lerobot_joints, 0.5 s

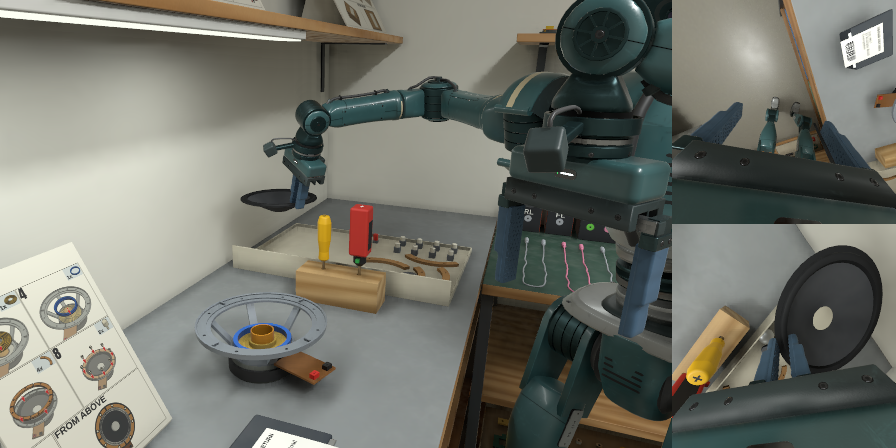R joints 76 107 -83 95 75 -80 -10, 272 -674 206, 1 -31 -95, 2 -95 31, 15. L joints 102 32 -83 96 -78 102 -115, 457 120 336, 0 0 -100, 0 -100 0, 110. Torso joints 464. Base. Camera 852 353 524, -53 -79 -30, -83 55 2
{"right_j1.pos": 76.2, "right_j2.pos": 106.7, "right_j3.pos": -83.3, "right_j4.pos": 95.3, "right_j5.pos": 75.4, "right_j6.pos": -79.6, "right_j7.pos": -10.0, "right_grip.pos": 13, "left_j1.pos": 101.9, "left_j2.pos": 32.2, "left_j3.pos": -83.2, "left_j4.pos": 95.7, "left_j5.pos": -78.5, "left_j6.pos": 101.9, "left_j7.pos": -114.7, "left_grip.pos": 100, "t1.pos": 464.0, "forward.pos": 0.0, "left.pos": 0.0, "turn_left.pos": 0.0}

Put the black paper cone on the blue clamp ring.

{"right_j1.pos": 75.3, "right_j2.pos": 92.4, "right_j3.pos": -78.5, "right_j4.pos": 95.8, "right_j5.pos": 72.3, "right_j6.pos": -88.3, "right_j7.pos": 4.9, "right_grip.pos": 9, "left_j1.pos": 101.9, "left_j2.pos": 32.3, "left_j3.pos": -83.2, "left_j4.pos": 95.7, "left_j5.pos": -78.5, "left_j6.pos": 101.9, "left_j7.pos": -114.8, "left_grip.pos": 100, "t1.pos": 464.0, "forward.pos": 0.0, "left.pos": 0.0, "turn_left.pos": 0.0}
